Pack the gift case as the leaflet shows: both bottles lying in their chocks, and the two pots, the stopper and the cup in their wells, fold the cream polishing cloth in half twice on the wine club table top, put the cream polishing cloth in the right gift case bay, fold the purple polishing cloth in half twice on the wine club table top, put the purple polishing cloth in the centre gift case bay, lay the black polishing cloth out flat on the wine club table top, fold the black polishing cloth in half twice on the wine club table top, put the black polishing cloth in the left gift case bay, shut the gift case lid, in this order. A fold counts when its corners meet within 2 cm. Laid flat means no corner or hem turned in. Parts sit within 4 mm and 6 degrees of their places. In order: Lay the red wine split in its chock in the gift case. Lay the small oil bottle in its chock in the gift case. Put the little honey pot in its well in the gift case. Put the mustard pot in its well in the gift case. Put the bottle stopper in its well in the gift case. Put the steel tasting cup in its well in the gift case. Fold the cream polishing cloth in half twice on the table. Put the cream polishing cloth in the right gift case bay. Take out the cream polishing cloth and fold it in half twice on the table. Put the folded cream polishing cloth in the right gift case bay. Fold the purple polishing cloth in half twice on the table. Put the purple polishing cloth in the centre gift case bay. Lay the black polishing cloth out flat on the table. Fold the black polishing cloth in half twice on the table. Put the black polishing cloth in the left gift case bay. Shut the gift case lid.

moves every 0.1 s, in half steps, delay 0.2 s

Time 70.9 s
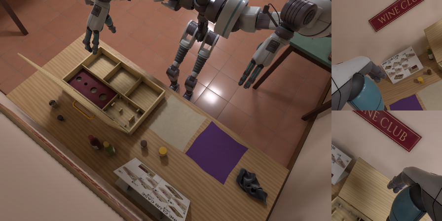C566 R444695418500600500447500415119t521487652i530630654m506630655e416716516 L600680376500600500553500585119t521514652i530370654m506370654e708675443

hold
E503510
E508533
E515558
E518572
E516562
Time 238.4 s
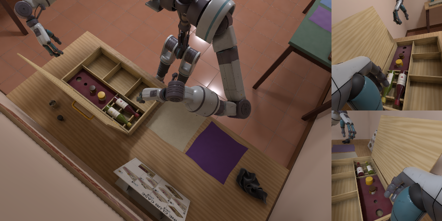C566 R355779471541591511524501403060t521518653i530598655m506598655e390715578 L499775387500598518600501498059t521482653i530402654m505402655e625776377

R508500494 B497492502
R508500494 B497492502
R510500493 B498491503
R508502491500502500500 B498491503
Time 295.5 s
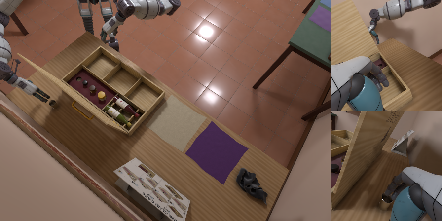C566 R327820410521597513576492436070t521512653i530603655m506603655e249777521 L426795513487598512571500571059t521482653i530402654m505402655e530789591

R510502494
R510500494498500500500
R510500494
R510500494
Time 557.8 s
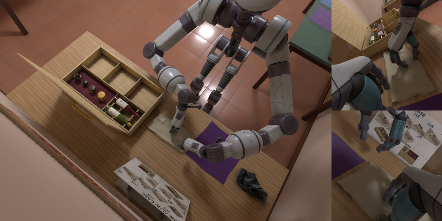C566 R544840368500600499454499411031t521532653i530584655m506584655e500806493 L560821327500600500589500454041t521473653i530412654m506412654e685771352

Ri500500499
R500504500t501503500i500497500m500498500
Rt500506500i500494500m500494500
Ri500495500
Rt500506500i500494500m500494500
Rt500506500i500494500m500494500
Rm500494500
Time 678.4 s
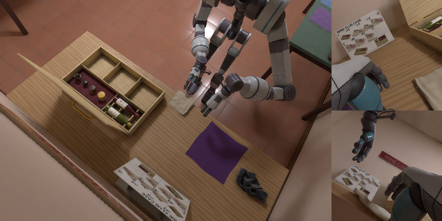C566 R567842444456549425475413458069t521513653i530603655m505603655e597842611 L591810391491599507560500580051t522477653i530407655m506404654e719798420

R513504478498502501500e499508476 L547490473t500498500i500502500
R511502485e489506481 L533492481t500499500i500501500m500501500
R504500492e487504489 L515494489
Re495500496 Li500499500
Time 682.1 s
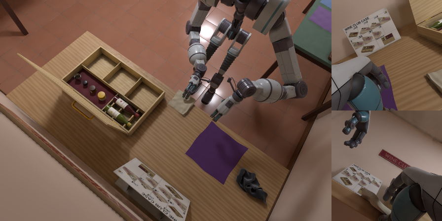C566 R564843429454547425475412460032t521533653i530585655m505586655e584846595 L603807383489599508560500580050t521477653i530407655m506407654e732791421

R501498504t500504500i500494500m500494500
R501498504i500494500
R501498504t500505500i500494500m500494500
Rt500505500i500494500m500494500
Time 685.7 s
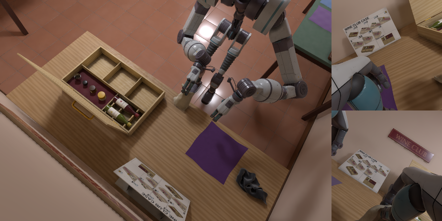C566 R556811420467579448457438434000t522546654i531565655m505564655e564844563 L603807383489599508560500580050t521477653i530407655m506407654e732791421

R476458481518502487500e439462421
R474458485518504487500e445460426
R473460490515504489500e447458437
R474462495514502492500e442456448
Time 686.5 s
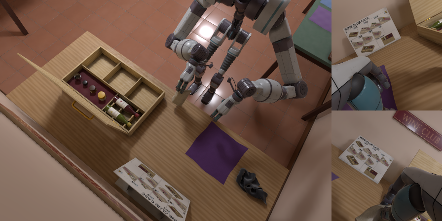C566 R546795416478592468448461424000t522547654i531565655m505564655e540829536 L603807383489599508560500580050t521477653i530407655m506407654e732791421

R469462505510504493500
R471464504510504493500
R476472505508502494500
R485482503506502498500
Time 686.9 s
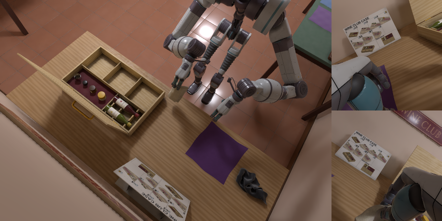C566 R539788417482595475443470423000t522547654i531565655m505564655e537824529 L603807383489599508560500580050t521477653i530407655m506407654e732791421

R493492500
hold
hold
hold
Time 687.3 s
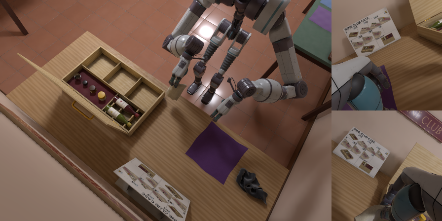C566 R536784418484597479442474423000t522547654i531565655m505564655e535821525 L603807383489599508560500580050t521477653i530407655m506407654e732791421

hold
hold
hold
hold
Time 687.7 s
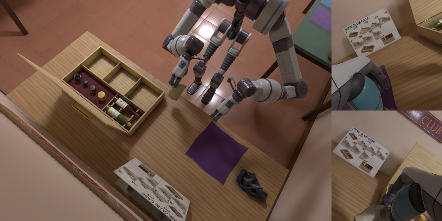C566 R536784418484597479442474423000t522547654i531565655m505564655e535821525 L603807383489599508560500580050t521477653i530407655m506407654e732791421

hold
hold
hold
hold
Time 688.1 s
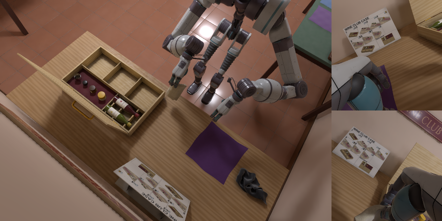C566 R536784418484597479442474423000t522547654i531565655m505564655e535821525 L603807383489599508560500580050t521477653i530407655m506407654e732791421

hold
hold
hold
hold
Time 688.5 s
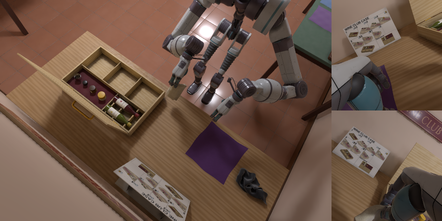C566 R536784418484597479442474423000t522547654i531565655m505564655e535821525 L603807383489599508560500580050t521477653i530407655m506407654e732791421

hold
hold
hold
hold
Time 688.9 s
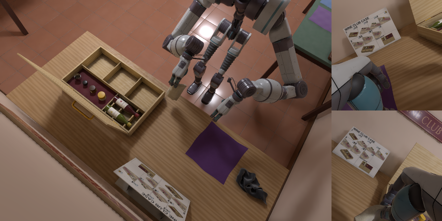C566 R536784418484597479442474423000t522547654i531565655m505564655e535821525 L603807383489599508560500580050t521477653i530407655m506407654e732791421

hold
hold
hold
hold
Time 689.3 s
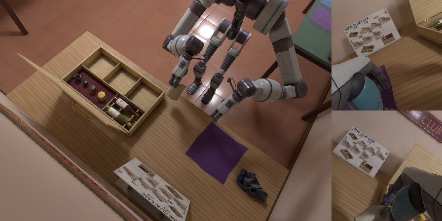C566 R536784418484597479442474423000t522547654i531565655m505564655e535821525 L603807383489599508560500580050t521477653i530407655m506407654e732791421

R489500515
R477500529502500499500
R464502546
R456500552502500496500e474504546
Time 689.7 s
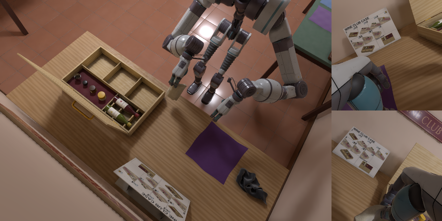C566 R535784419484597479442474423000t522547654i531565655m505564655e534821526 L603807383489599508560500580050t521477653i530407655m506407654e732791421

R454500556
R454500556503500498500
R454502556
R451500556503500498500
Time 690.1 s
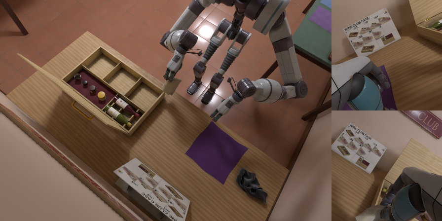C566 R527784429486597480441476423000t522547654i531565655m505564655e530822535 L603807383489599508560500580050t521477653i530407655m506407654e732791421

R453502554
R453502554503500498500
R453504554
R452502553
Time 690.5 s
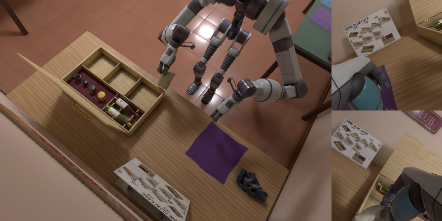C566 R518784441487597482441478422000t522547654i531565655m505564655e526823545 L603807383489599508560500580050t521477653i530407655m506407654e732791421

R449504552503502498500
R447506549
R445508550
R447508549503500500500
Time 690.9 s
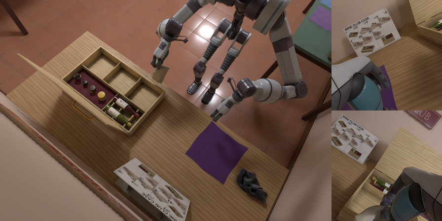C566 R508785452488598483441479422000t522547654i531565655m505564655e523823556 L603807383489599508560500580050t521477653i530407655m506407654e732791421

R447508549
R444508546502500499500
R447510546503500498500
R446506547
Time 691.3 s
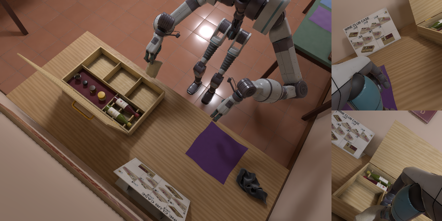C566 R497786462489598485441481422000t522547654i531565655m505564655e520822568 L603807383489599508560500580050t521477653i530407655m506407654e732791421

R446506547
R446506547502500499500
R447508546
R447506546502500499500
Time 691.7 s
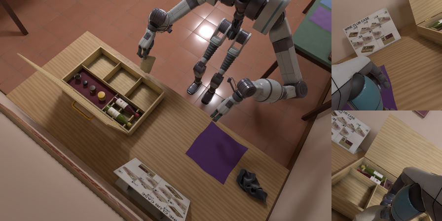C566 R486788472490598486441482421000t522547654i531565655m505564655e519821578 L603807383489599508560500580050t521477653i530407655m506407654e732791421

R447508546
R446508547503502500500
R444510549
R446508547502500499500
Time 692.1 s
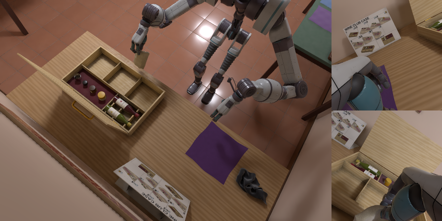C566 R475789481491599487441484421000t522547654i531565655m505564655e518820587 L603807383489599508560500580050t521477653i530407655m506407654e732791421

R446506547502500499500
R443508547503500498500
R442512543
R440516539503500498500e497492520
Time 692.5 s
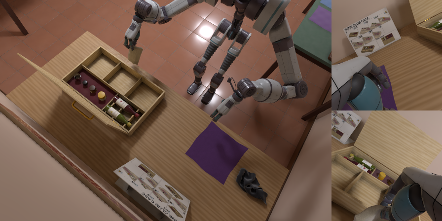C566 R463791491491599488440485421000t522547654i531565655m505564655e518817595 L603807383489599508560500580050t521477653i530407655m506407654e732791421

R440520537505500496500e495492514
R440520534505500496500
R441524531506502498500
R440524529506502498500
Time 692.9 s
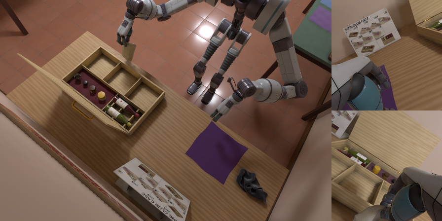C566 R451794500494599490440488421000t522547654i531565655m505564655e517815600 L603807383489599508560500580050t521477653i530407655m506407654e732791421

R442522525506500498500
R443520517505500496500
R445520503506500495500
R449522488510500493500
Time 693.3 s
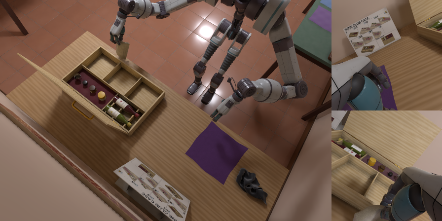C566 R439799506496600494440493421000t522547654i531565655m505564655e514812602 L603807383489599508560500580050t521477653i530407655m506407654e732791421

R453524470512500493500
R455524456514500492500
R458526449515500489500e459470434
R459528448516500488500e463472426
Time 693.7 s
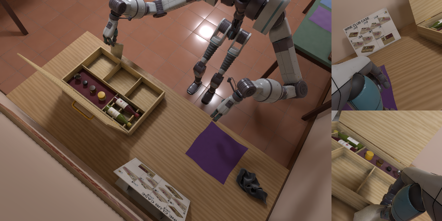C566 R429804505501600501440501420000t522547654i531565655m505564655e507806598 L603807383489599508560500580050t521477653i530407655m506407654e732791421

R464530447516500488500
R466528450517500490500
R473522460514502492500
R483516473509500496500
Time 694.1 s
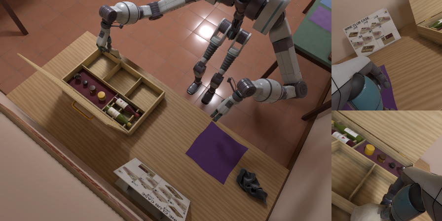C566 R421810495511599512441516421000t522547654i531565655m505564655e499800583 L603807383489599508560500580050t521477653i530407655m506407654e732791421

R492508486
R496502495500500500500
R500500500
hold
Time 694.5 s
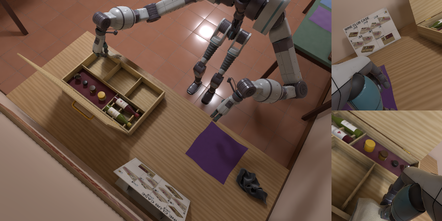C566 R417813489515597520442525423000t522547654i531565655m505564655e495795574 L603807383489599508560500580050t521477653i530407655m506407654e732791421

hold
hold
hold
hold
hold
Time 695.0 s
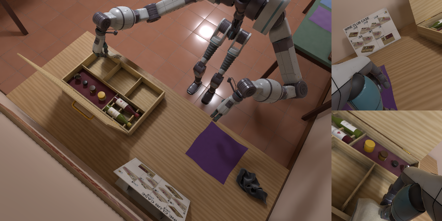C566 R417813489515597519441525423000t522547654i531565655m505564655e495796574 L603807383489599508560500580050t521477653i530407655m506407654e732791421

hold
R497504492502500499500
R494508485503500498500
R491512477506500495500
R489514471508500494500
R488516467509498496500
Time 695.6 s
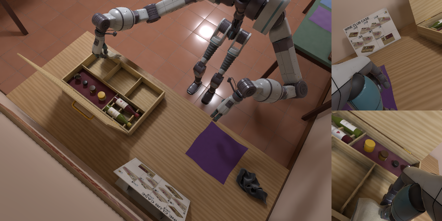C566 R416814487516596521442526423000t522547654i531565655m505564655e495795572 L603807383489599508560500580050t521477653i530407655m506407654e732791421

R489516468509498496500
R487516469509500496500
R486516471506500495500
R487518472506500495500
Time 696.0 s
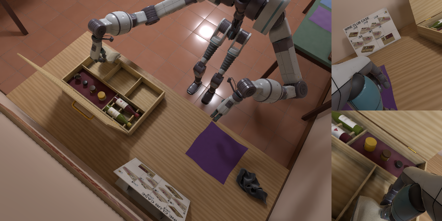C566 R414818481520594527444534425000t522547654i531565655m505564655e493791563 L603807383489599508560500580050t521477653i530407655m506407654e732791421

R487520475505500496500
R487520475506500498500
R485520476504500499500
R486514481504500499500
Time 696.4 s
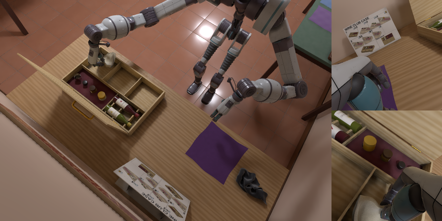C566 R411821476524592531445540426000t522547654i531565655m505564655e492786553 L603807383489599508560500580050t521477653i530407655m506407654e732791421

R491510487
R495504494
hold
hold
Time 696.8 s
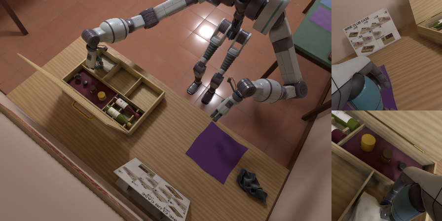C566 R409824472525591534445542428000t522547654i531565655m505564655e491782546 L603807383489599508560500580050t521477653i530407655m506407654e732791421

hold
hold
R497504500t502522492i498485494m501493496
R496506498497500500500t503533486i498478490m501489494
R496508498t505540482i498473488m502487493
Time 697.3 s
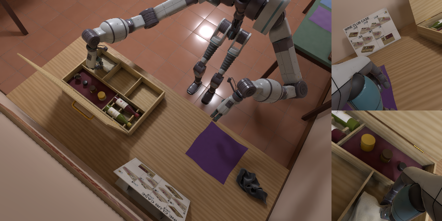C566 R408824472525591534445542428000t522547654i531565655m505564655e491783546 L603807383489599508560500580050t521477653i530407655m506407654e732791421

R495504496t505539482i499474487
R495498496t504527488i500484492m501495496
R495490494t501504496i500504498m498509499
Rt500487499i500517499m498519500
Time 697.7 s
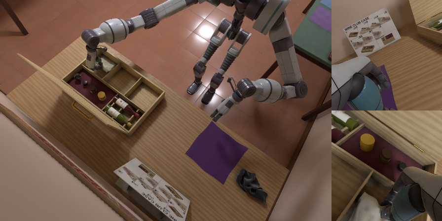C566 R408826472525591533445541427000t521547654i529564655m508563655e491782546 L603807383489599508560500580050t521477653i530407655m506407654e732791421

Rt500483500i500518499m499517500
Rt500482502i500517501m500514501
Rt500492501i500506501m500505500
Rt500499500m500501500
